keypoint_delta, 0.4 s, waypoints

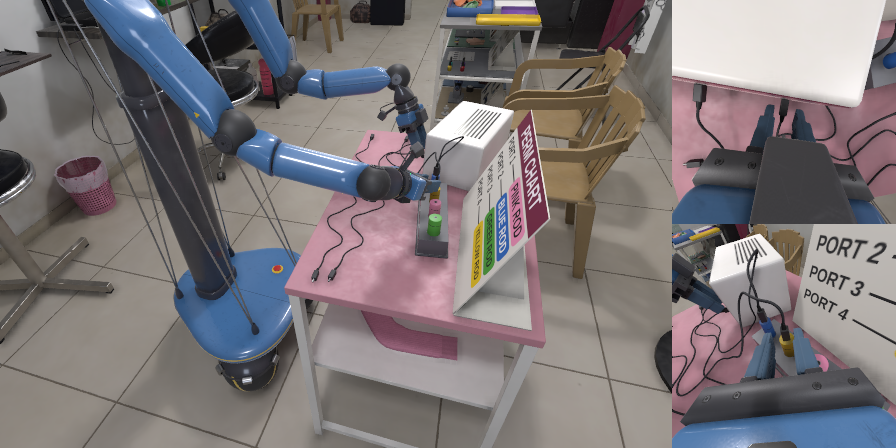R 206 573 842, 68 43 60, 66 0 -75, 28. L 235 621 1110, 35 90 -24, -58 0 -82, 28. Base. Camera 1478, -3 64 77, 100 5 0

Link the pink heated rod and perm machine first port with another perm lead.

R478487480496507498497505499 L491477507503500503500500505 B500500500
